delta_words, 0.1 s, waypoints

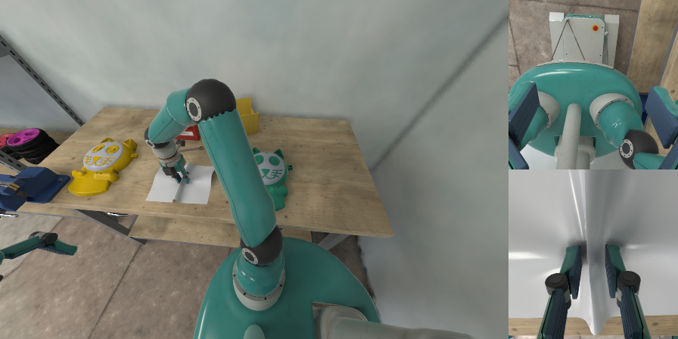R -297 582 400, 0 100 0, 100 0 -6, 23. L -300 294 10, 0 100 0, 9 0 100, 96. Camera 1498, 0 79 61, 100 0 0

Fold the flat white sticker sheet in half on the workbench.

R left 1 down 4 tipaway 0 close 13 L right 0
